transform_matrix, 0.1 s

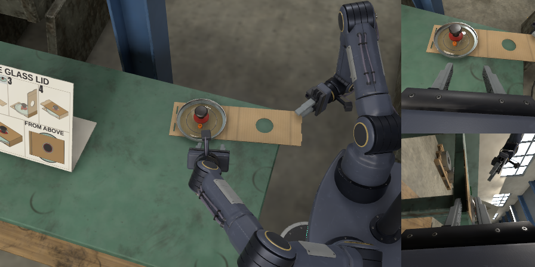R 290 -324 2, 55 84 0, 0 -1 100, 24. L 506 -46 126, 16 -75 -64, -98 -21 0, 55. Camera 290 665 1394, 17 -50 -85, -95 -30 -1
right matrix: -0.836 0.003 0.549 0.290 0.549 -0.006 0.836 -0.324 0.006 1.000 0.003 0.002; gripper: 0.024
left matrix: 0.134 -0.978 0.159 0.506 -0.626 -0.208 -0.752 -0.046 0.768 0.002 -0.640 0.126; gripper: 0.055

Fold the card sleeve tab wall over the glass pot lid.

right matrix: -0.836 0.003 0.548 0.290 0.548 -0.006 0.836 -0.324 0.006 1.000 0.003 0.002; gripper: 0.000
left matrix: 0.134 -0.978 0.159 0.506 -0.626 -0.208 -0.752 -0.046 0.768 0.002 -0.640 0.125
